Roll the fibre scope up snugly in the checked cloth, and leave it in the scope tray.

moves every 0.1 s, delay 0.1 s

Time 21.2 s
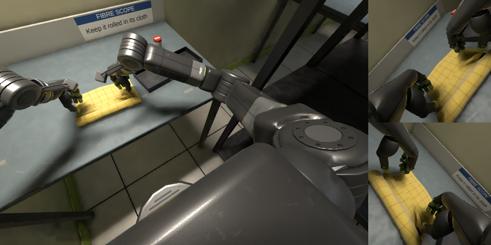C560 R446610351499600499421500561027t515525624i521567625m504567625r487567622l472569609e542586332 L409609330500600500522500403029t515477624i521433625m504433625r488433622l473431609e383570233

R493485483507506505500 L475482501500499500500
R492491470510509507500 L461484497
R491495462512510509500 L451485494500498500500e491488486
R491496461512511509500 L449485494500498500500e492487487
R491496462512511509500 L448484494500498500500
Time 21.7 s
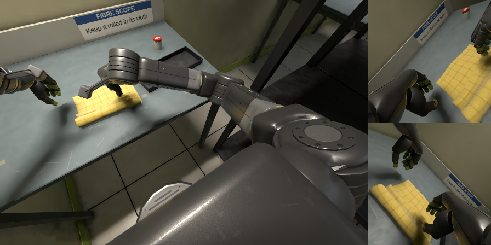C560 R442604340489598515430482569026t515526624i521567625m504567625r487568622l472570609e538587331 L392601330500600500524500403026t515474624i521433625m504433625r488433622l473431609e381565231

R491497462512511509500 L450486494500498500500
R491497462512511509500 L459488495
R492497462511511509500 L471491497500499501500
R493496467510510508500e471508484 L485494498500499501500
R494496474508508506500
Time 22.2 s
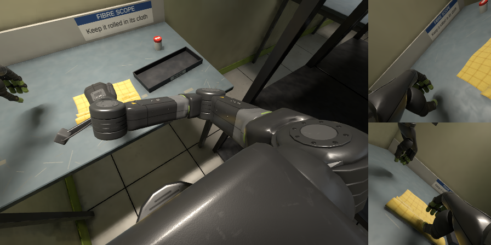C560 R437603322479591536449458575026t515526624i521567625m504567625r487568622l472570609e527595323 L372596328500600500527500404026t515474624i521433625m504433625r488433622l473431609e378561227

R497497485505505503500
hold
hold
hold
hold
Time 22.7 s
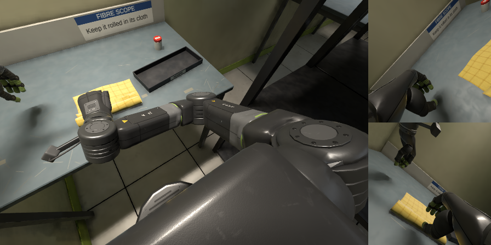C560 R436602317478588543455452575026t515526624i521567625m504567625r487568622l472570609e520596320 L371595327500600500527500404026t515474624i521433625m504433625r488433622l473431609e378560227

hold
hold
R501498500
hold
R502498500
R502499500
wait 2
Rt504502501i500504501m500501500
Rt528515497i501523500m500512503r500505501l500501500
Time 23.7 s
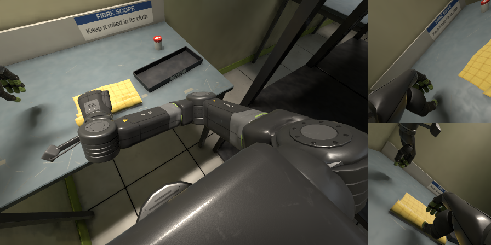C560 R436601317478588543455452575026t515527624i521567625m504567625r487568622l472570609e520596320 L371595327500600500527500404026t515474624i521433625m504433625r488433622l473431609e378560227

Rt546534485i503550491m499545502r498527502l497510500
Rt544550468i504559479m500563493r497555493l493524497
Rt518556458i504545477m501566474r496564478l490540486
Rt494545464i502525481m501540476r498542478l492537481
Rt488525480i501511490r499518485l496522485
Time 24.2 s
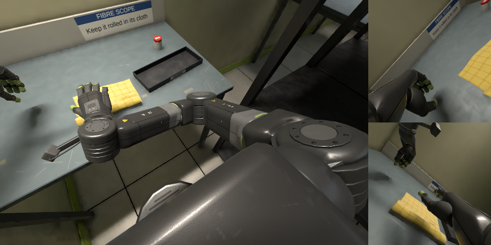C560 R436601317478588543455452575037t569587587i526636605m504642613r483633610l463604601e520596320 L371595327500600500527500404026t515474624i521433625m504433625r488433622l473431609e378560227

Rt493509493i501505494m500506494l499509492
Rt494503500r499505495l499506493
Rt504496499
Rt504497498
Rt505498498r500500499
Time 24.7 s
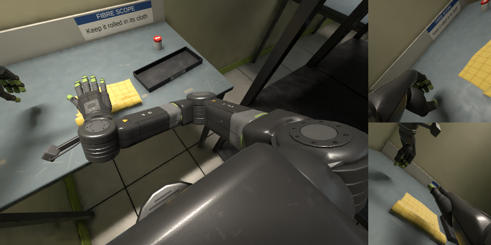C560 R436601317478588543455452575033t562600575i527643597m504653602r482645598l460622585e520596320 L371595327500600500527500404026t515474624i521433625m504433625r488433622l473431609e378560227

Rt505499499
Rt505499499
Rt505498499
Rt504498499
Rt504497500
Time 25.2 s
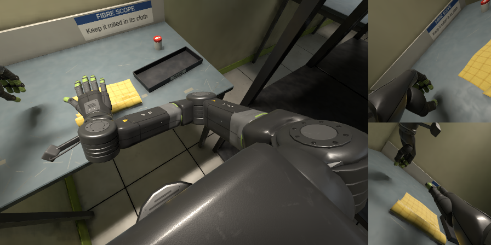C560 R436601317478588543455452575036t570598572i527643597m504653602r482645597l460623585e520596320 L371595327500600500527500404026t515474624i521433625m504433625r488433622l473431609e378560227

Rt504497500
Rt504498500
Rt505498499
Rt504498499
Rt504497499
R501501500t503496499
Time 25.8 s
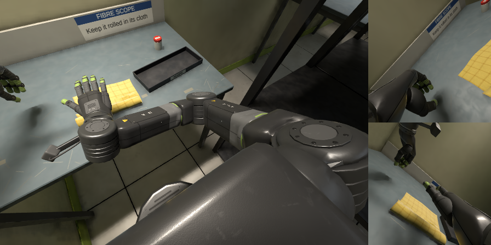C560 R436601317478588543455452575039t576594571i527643597m504653602r482645597l460623585e520596320 L371595327500600500527500404026t515474624i521433625m504433625r488433622l473431609e378560227

R500510499t503496499
R499521498500499501500t502495500
R498533497t503493503
R497540497500499500500t503493503e510512493
R497544497500499500500t504492504e509512492
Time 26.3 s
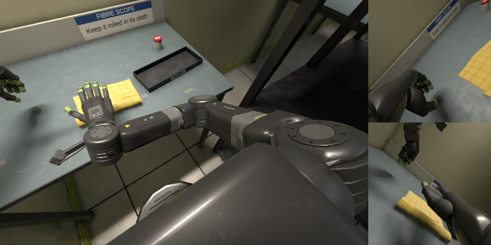C560 R435609317477587543455452575046t580588571i527643597m504653602r482645597l460623585e523600318 L371595327500600500527500404026t515474624i521433625m504433625r488433622l473431609e378560227

R497543497t504491504e508512492
R497537497500499500500t505491503
R497529497t506490503
R499522498t507489502
R500517501t507489502
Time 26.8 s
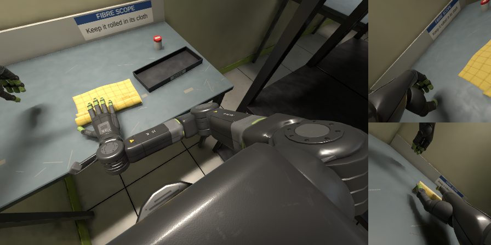C560 R433629315477587543453452574059t587574577i527643597m504653602r482645597l460623585e526605314 L371595327500600500527500404026t515474624i521433625m504433625r488433622l473431609e378560227

R495509511t507489501
R489506521t504491500e497493506
R485506529500500499500t505490500e494490508
R484506532t506489499e492490507
R484506533t507489498e491492505
